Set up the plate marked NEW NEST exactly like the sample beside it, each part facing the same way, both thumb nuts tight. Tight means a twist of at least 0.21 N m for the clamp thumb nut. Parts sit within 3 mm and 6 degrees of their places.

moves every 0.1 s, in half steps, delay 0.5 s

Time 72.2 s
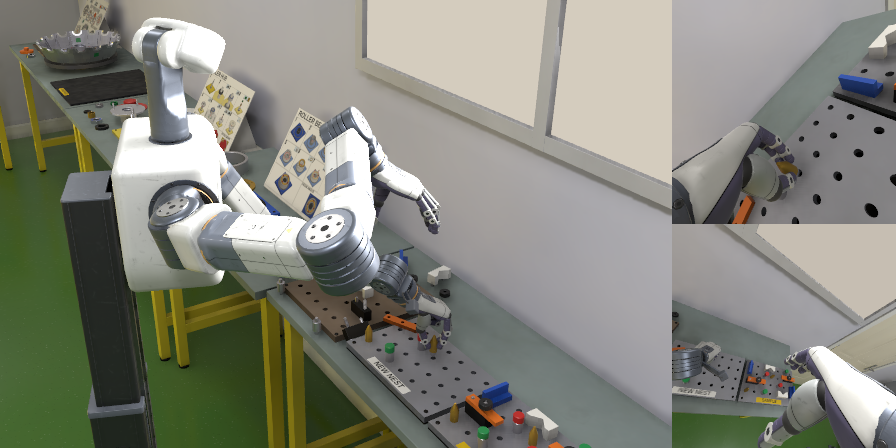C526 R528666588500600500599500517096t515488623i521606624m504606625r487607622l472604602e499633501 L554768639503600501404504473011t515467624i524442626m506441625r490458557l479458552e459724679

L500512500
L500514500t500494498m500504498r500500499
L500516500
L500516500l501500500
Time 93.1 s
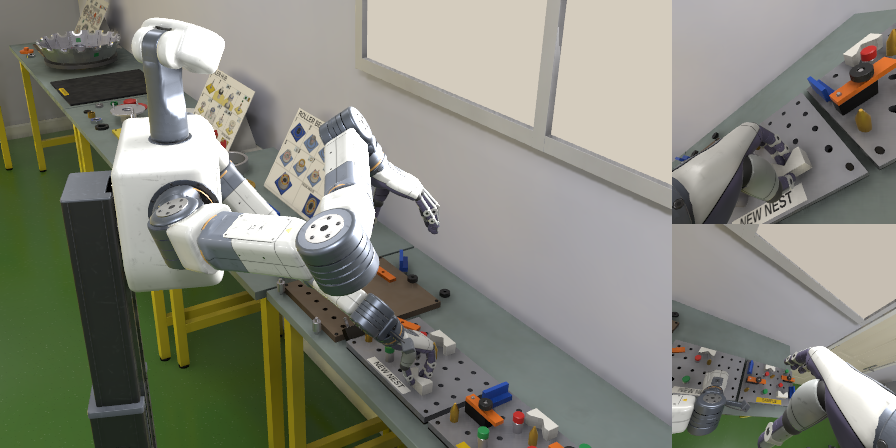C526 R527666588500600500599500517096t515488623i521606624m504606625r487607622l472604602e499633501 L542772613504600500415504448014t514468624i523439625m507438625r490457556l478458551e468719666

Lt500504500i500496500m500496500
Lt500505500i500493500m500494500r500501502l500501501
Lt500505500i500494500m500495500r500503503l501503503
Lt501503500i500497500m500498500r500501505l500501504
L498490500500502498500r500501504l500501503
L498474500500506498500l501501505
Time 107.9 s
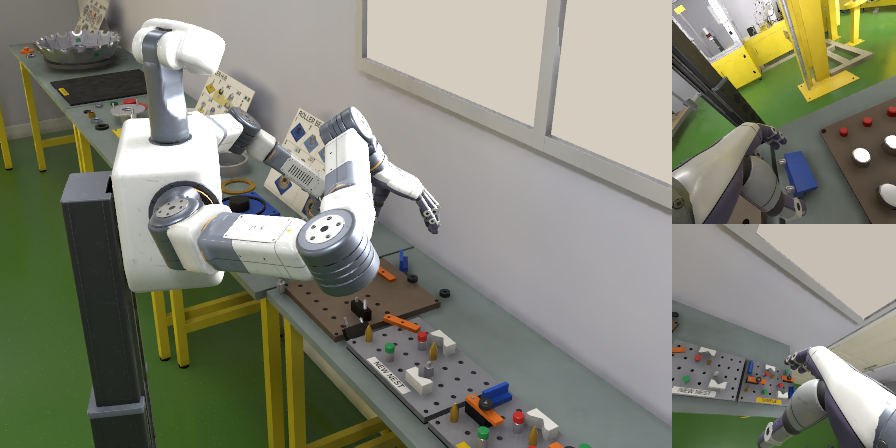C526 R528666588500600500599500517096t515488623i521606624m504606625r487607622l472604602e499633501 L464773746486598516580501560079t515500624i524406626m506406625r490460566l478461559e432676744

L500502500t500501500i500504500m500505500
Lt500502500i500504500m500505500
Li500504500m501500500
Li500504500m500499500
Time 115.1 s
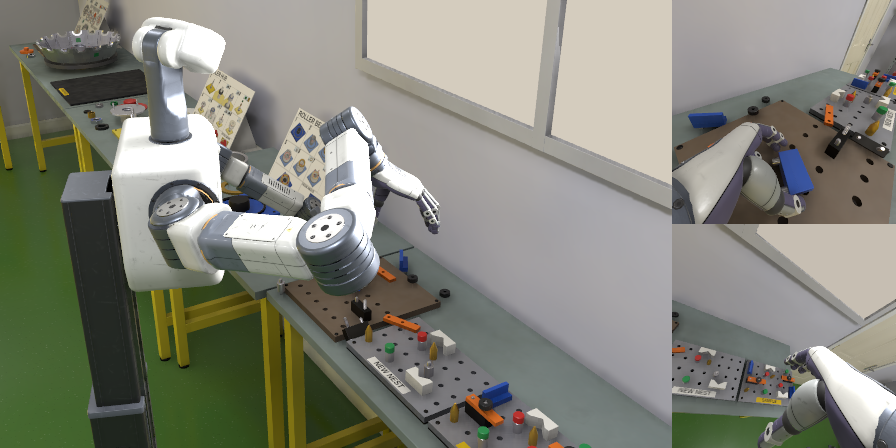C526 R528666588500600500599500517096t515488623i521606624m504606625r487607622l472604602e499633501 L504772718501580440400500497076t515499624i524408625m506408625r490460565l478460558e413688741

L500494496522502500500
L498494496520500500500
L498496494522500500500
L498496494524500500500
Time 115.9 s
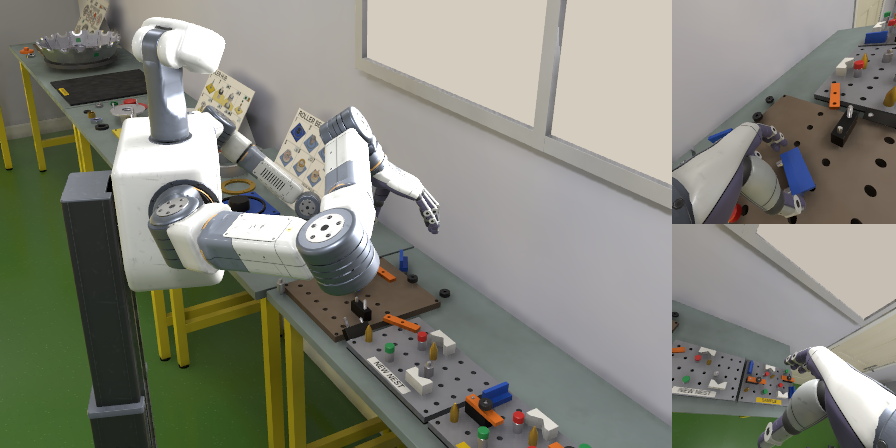C526 R528666588500600500599500517096t515488623i521606624m504606625r487607622l472604602e499633501 L504770718500596473400500498076t515499624i524408625m506408625r490460566l478461560e416674746

L500492492548502501500
L498492488566502501500
L500488486576502499500
L500490486580500498500t500504500i500496500m500496500
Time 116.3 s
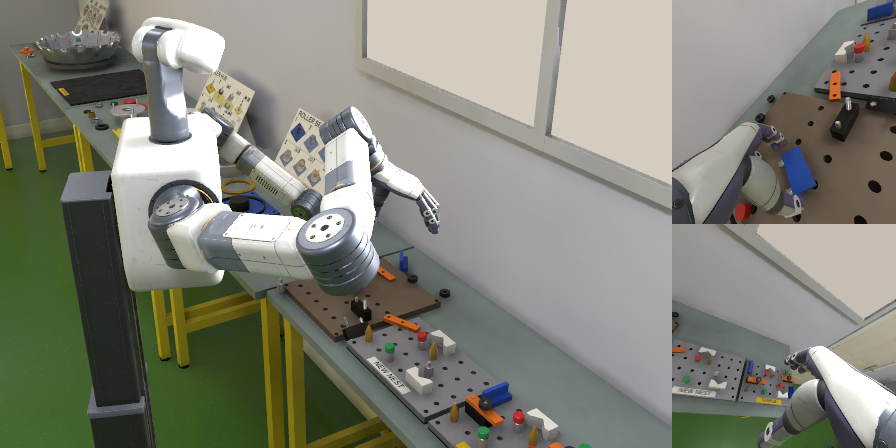C526 R528666588500600500599500517096t515488623i521606624m504606625r487607622l472604602e499633501 L504769717500599489400500498076t515499624i524408625m506408625r490460566l478461560e415675746

L500492486580500500500
L498498486578502500500
L498504488568502501500
L500512492556502501500
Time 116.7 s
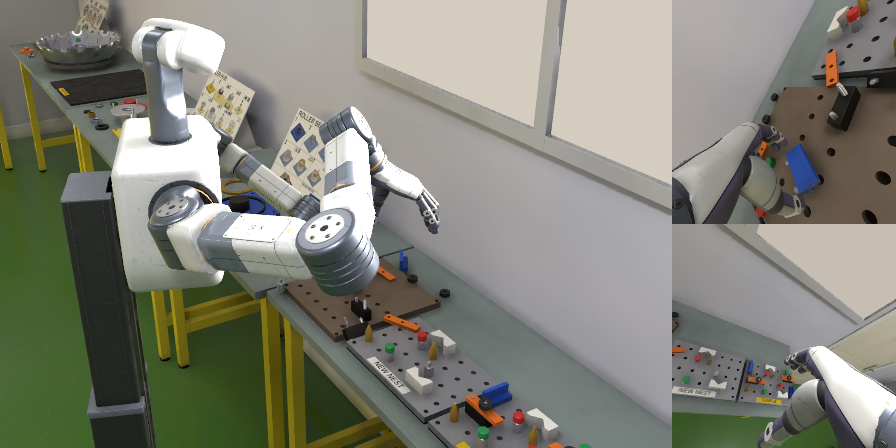C526 R528666588500600500599500517096t515488623i521606624m504606625r487607622l472604602e499633501 L504767717500596529400501499076t515499624i524408625m506408625r490460566l478461560e415686742

L500514494536500501500
L500512498520500500500
L500510500
hold
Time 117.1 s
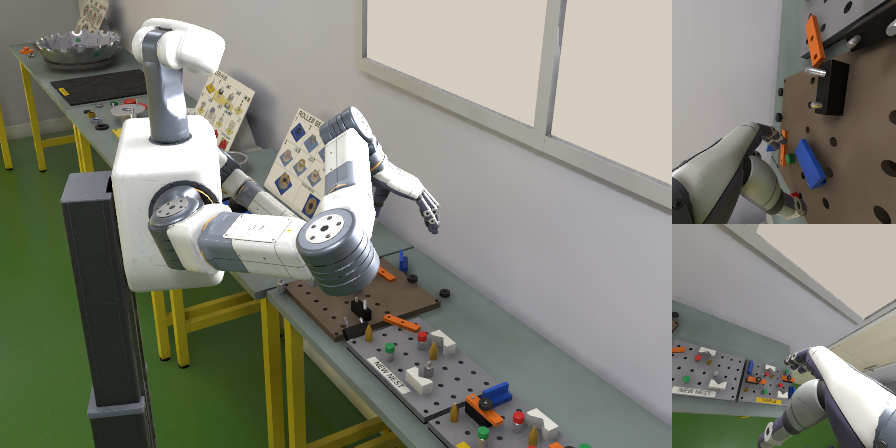C526 R528666588500600500599500517096t515488623i521606624m504606625r487607622l472604602e499633501 L504765716501571571400502500083t515503624i524404626m506404625r490460566l478461560e420701734

hold
hold
L500508500498500500500
L500518500496498500500t500496500i500504500m500504500
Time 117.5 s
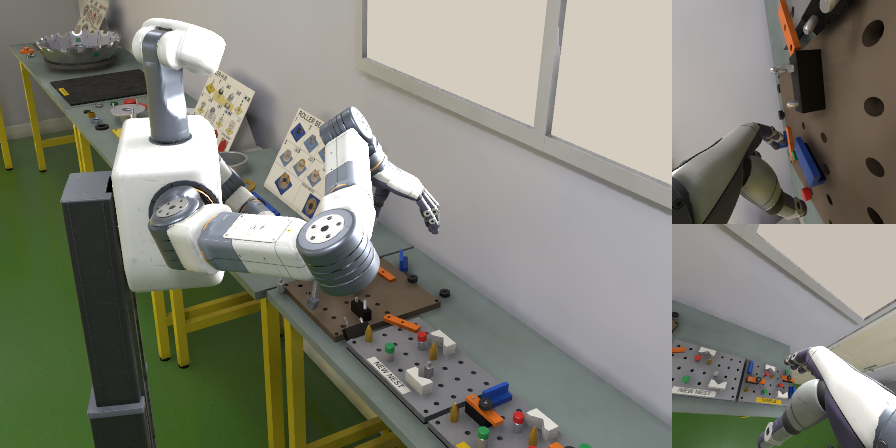C526 R528666588500600500599500517096t515488623i521606624m504606625r487607622l472604602e499633501 L504767716501557582400501500083t515503624i524404626m506404625r490460566l478461560e423706729

L500530500t501495501i500502500m500503500
L500534500t500496500i500503500m500503500
L500530500t500494500i500503500m500503500r500500499l501500499
L500520500t500498499i500504500m500505500r500501500l501500500
L500512500t500497500i500504500m500505500r500500501
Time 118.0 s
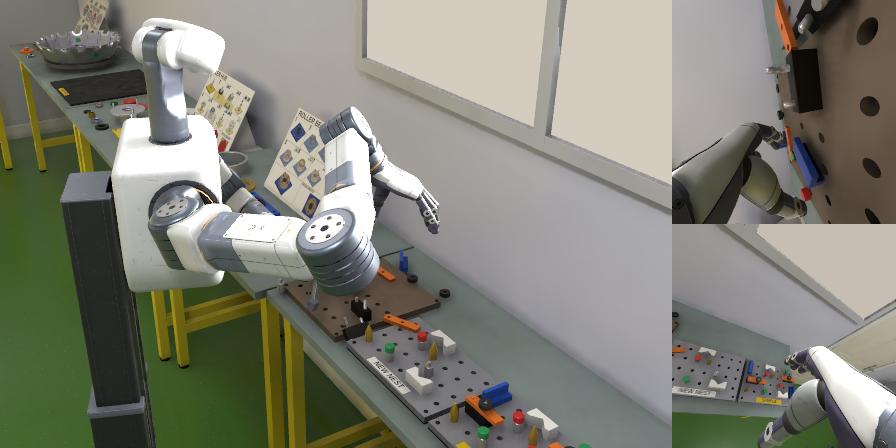C526 R528666588500600500599500517096t515488623i521606624m504606625r487607622l472604602e499633501 L504768716501558581400501500083t515503624i524404626m506404625r490460566l478461560e423707729

Lt500496500i500505500m500505500r500500501
L500504500t500495500i500505500m500505500
Li500505500m500505500e506496502
Lt500502500i500505500m501500500
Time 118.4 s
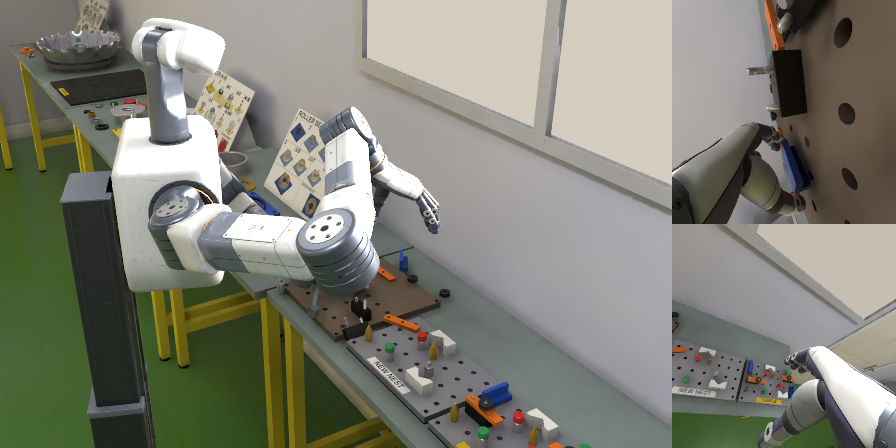C526 R528666588500600500599500517096t515488623i521606624m504606625r487607622l472604602e499633501 L504774716500559581400501499072t515496625i524409625m506409625r490460566l479461559e423709727

Li501505500m500499500
Lt500495500i501501500m500502500r500500499
Lt501486500i500505500m500507499r500500497l500499498
Lt501479499i500509500m500510499l500500497
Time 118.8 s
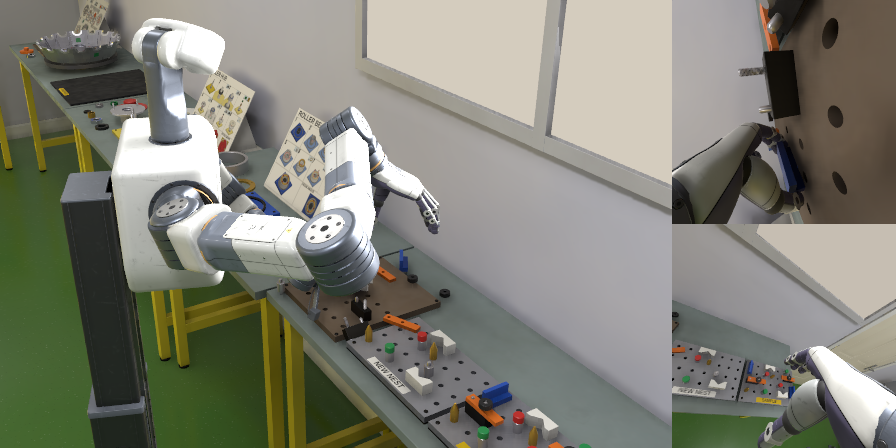C526 R528666588500600500599500517096t515488623i521606624m504606625r487607622l472604602e499633501 L504775716501559581400502500064t515493624i523414625m506414625r490460566l479461560e423709726

Lt501479498i500511499m500511498r500500497l501500497
Li500511499r500500497l501499497
L500496500r500500497l501499497
L500488500498500502500r500500497
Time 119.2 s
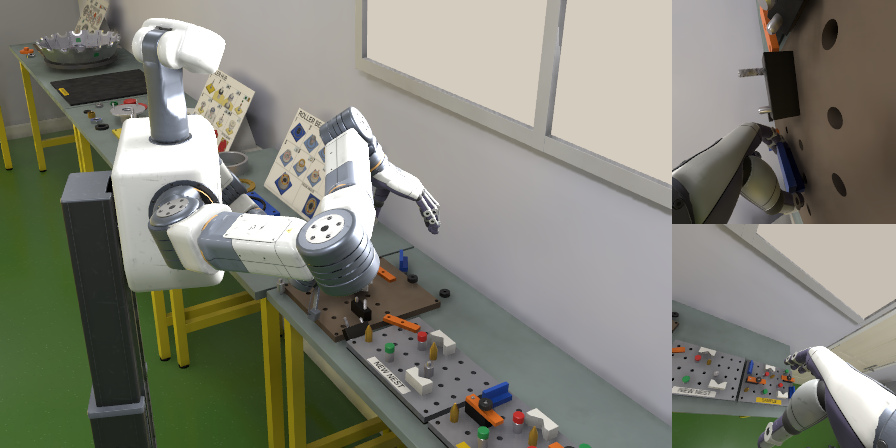C526 R528666588500600500599500517096t515488623i521606624m504606625r487607622l472604602e499633501 L504775716501559581400502500063t515493624i523415625m506415625r490460566l479461560e424709727

L500482502488500502500r500500497l500500498
L502478506470500499500
L502478506452500499500m499511498r500499497l500500498
L502478506440498499500
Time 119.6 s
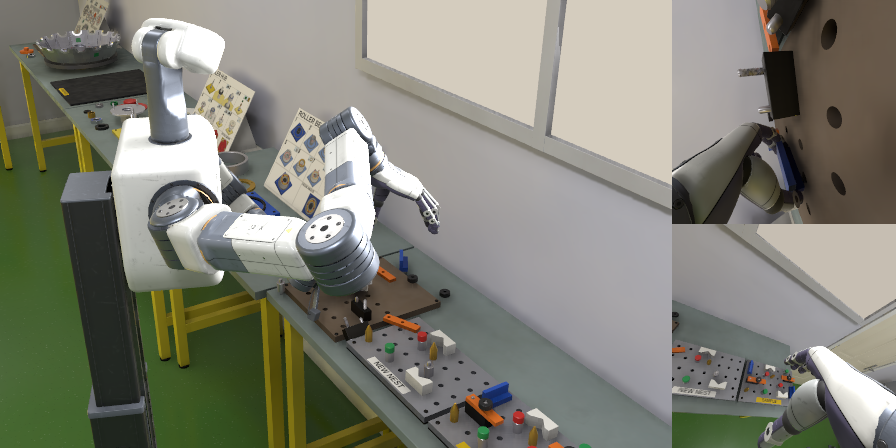C526 R528666588500600500599500517096t515488623i521606624m504606625r487607622l472604602e499633501 L504775716501559581400502500061t515491625i523416625m507415625r490460562l479460555e424709727

L502480504434498501500
L502480502432498501500r499499499l500499499
L504482502432500499500
L506484500432498499500
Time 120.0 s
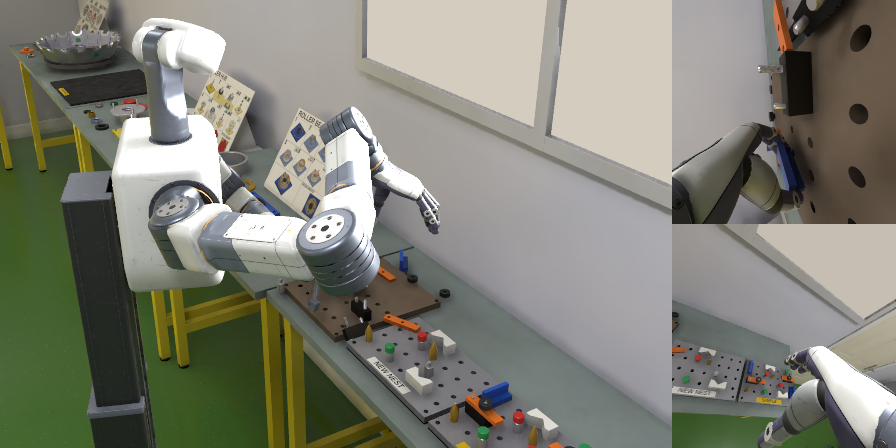C526 R528666588500600500599500517096t515488623i521606624m504606625r487607622l472604602e499633501 L504772716500571570400501499061t515492625i523416625m507416625r490460558l479460553e421703732

L508488502432498499500r500498499l500499500
L508490500432498499500
L508492502440498499500e506450518
L506498502454498499500e510460514
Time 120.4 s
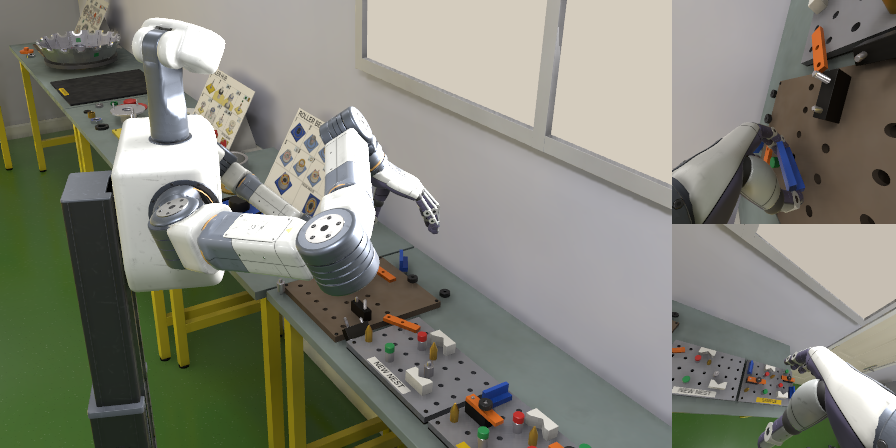C526 R528666588500600500599500517096t515488623i521606624m504606625r487607622l472604602e499633501 L505770716500592539400500498061t515492625i523416625m506416625r490459557l479459551e417694738

L504500502466500497500
L502504500472500499500
L502502500474500499500
L502504500474498499500
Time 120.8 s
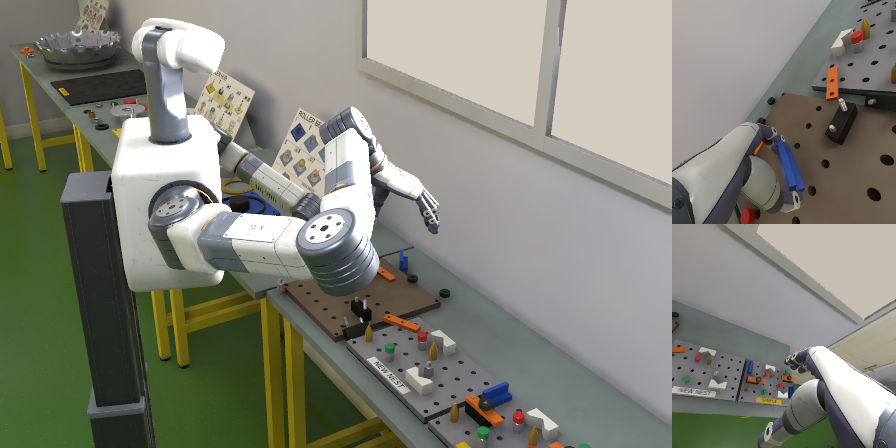C526 R528666588500600500599500517096t515488623i521606624m504606625r487607622l472604602e499633501 L506768713500600491400500497061t515492625i523416625m506416625r490457556l478458551e414680744

L502506502474498499500
L502508502474498499500e490528492
L500506502474500499500
L498506500480500498500
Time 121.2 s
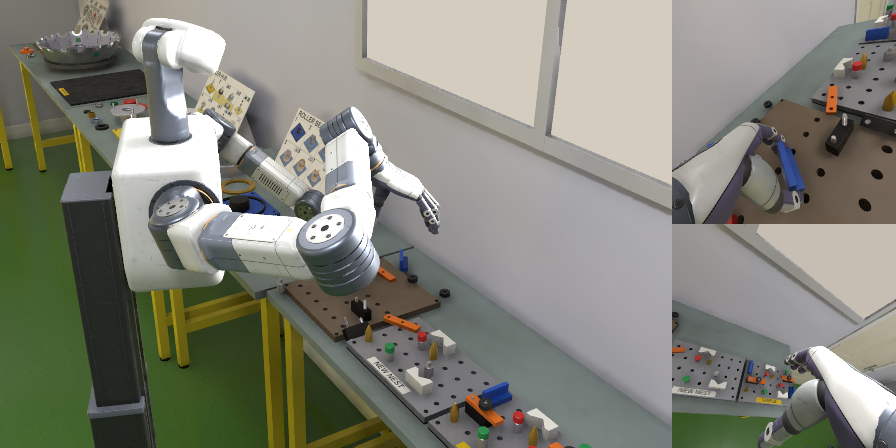C526 R528666588500600500599500517096t515488623i521606624m504606625r487607622l472604602e499633501 L507768713501596473400500497061t515492625i523416625m506416625r490457556l478458551e416676746

L500508500486500498500
L500508500
L502506500
hold
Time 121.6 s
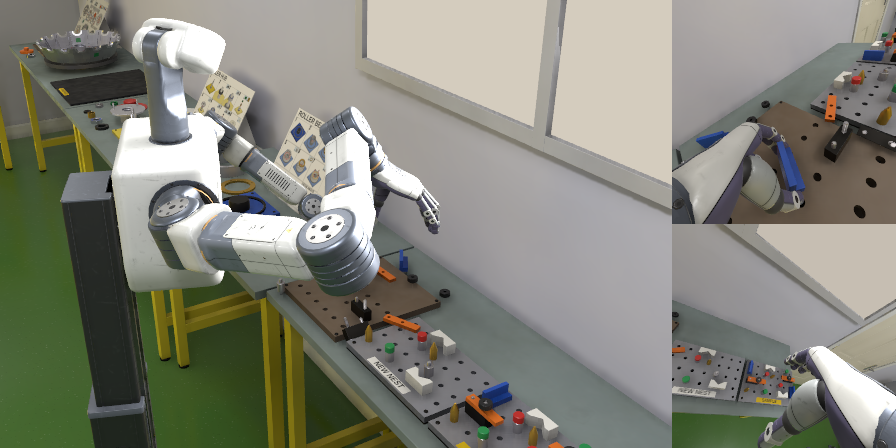C526 R528666588500600500599500517096t515488623i521606624m504606625r487607622l472604602e499633501 L507769713502590457400500496061t515492625i523416625m506416625r490457556l478458551e417677745

L500500500
hold
hold
hold
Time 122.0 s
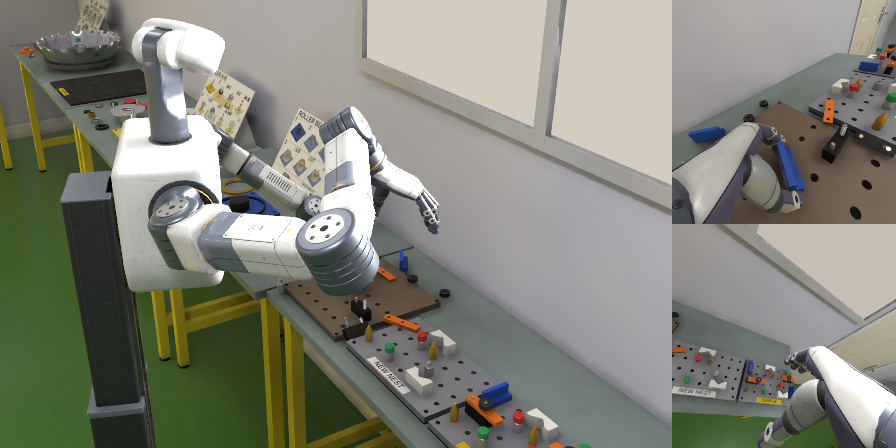C526 R528666588500600500599500517096t515488623i521606624m504606625r487607622l472604602e499633501 L507770713502587450400500496061t515492625i523416625m506416625r490457556l478458551e415683743

L500504500488500500500
L500508500478500500500
L498508500478500500500
L500504502
L500504500
L500506500
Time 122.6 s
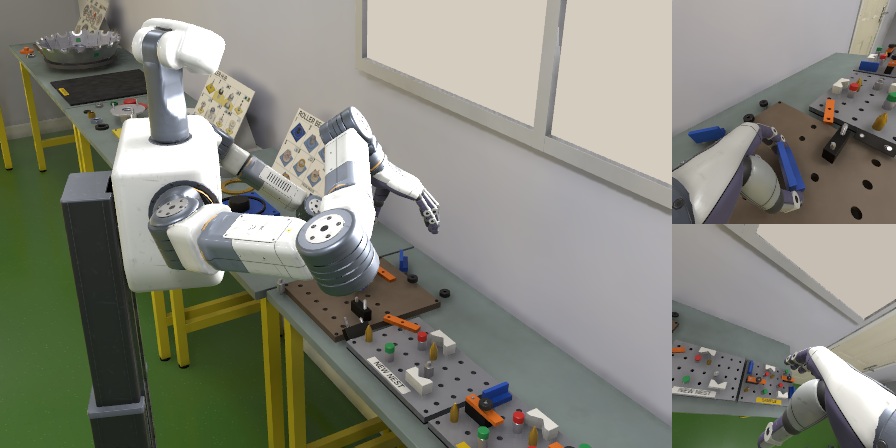C526 R528666588500600500599500517096t515488623i521606624m504606625r487607622l472604602e499633501 L507771713502587450400500496061t515492625i523416625m506416625r490457556l478458551e415684743

L500506498
L500504500
hold
hold
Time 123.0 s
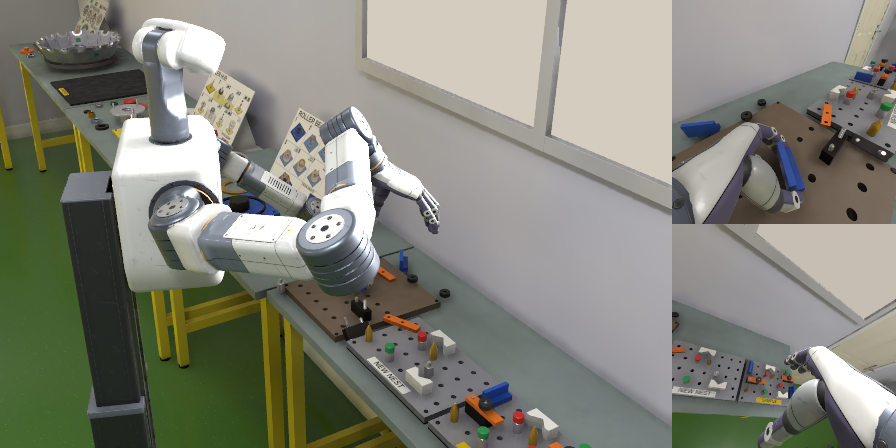C526 R528666588500600500599500517096t515488623i521606624m504606625r487607622l472604602e499633501 L507772713502581441400500496061t515492625i523416625m506416625r490457556l478458551e414689741

hold
Lt501484499i499508500m500508499
L500500500500502500500t500495500i500503500m500503500
Lt500501500i500499500m500499500
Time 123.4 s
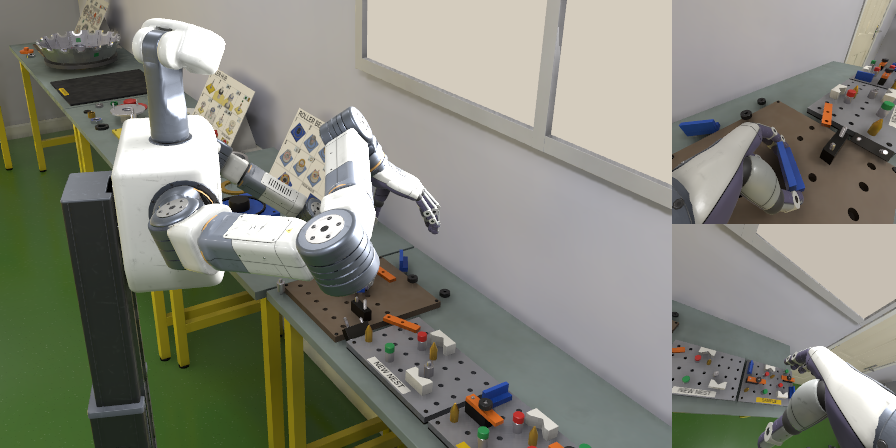C526 R528666588500600500599500517096t515488623i521606624m504606625r487607622l472604602e499633501 L507773713502581441400500496061t515492625i523416625m506416625r490457556l478458551e414690740

Lt500503500i500497500m500497500
L500498500t500504500i500495500m500495500
Lt501506500i500493500m500493500r500502504l501502502
Lt500504500i500495500m500495500r500501503l501503503
Lt500501500m500498500r500502506l500502505
Lr500500504
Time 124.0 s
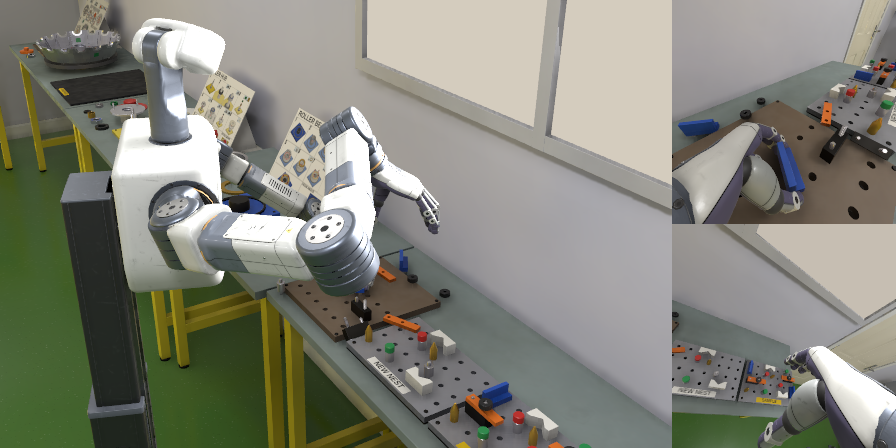C526 R528666588500600500599500517096t515488623i521606624m504606625r487607622l472604602e499633501 L507773713502581441400500497063t515493625i523415625m506415625r490457556l478458551e414690740

Lr500500504l501500503e490516490
Lr500500502l501500502e480532482
Lr500500502e474542476
Lr500500502l500500502e477544474
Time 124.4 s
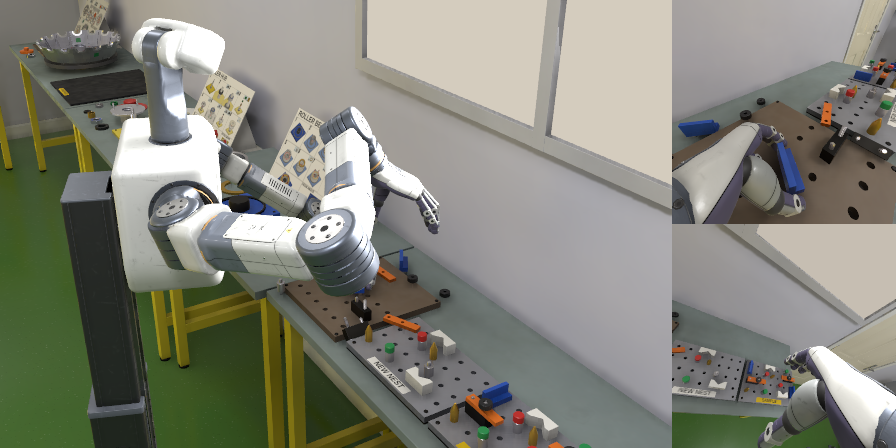C526 R528666588500600500599500517096t515488623i521606624m504606625r487607622l472604602e499633501 L507773713502581441400500497075t515499625i523408625m506408625r490458559l479460553e414690740

Le479544470
Lr500501501e481548464
Lr500501501e483552460
Le485556454
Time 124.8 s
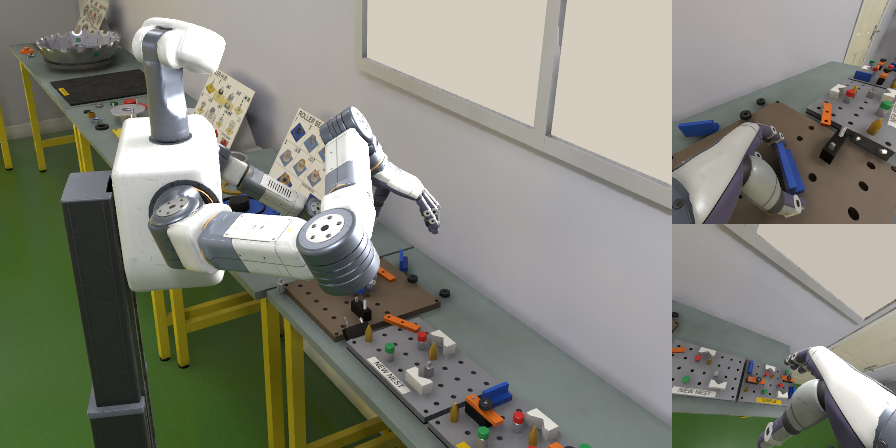C526 R528666588500600500599500517096t515488623i521606624m504606625r487607622l472604602e499633501 L507773713502581441400500497075t515498625i523408625m506408625r490459564l479461558e411695737

L500500498e489558450
Le493558444
Le499558440
L500498500502498500500t500504500i501496500m500496500e499548446
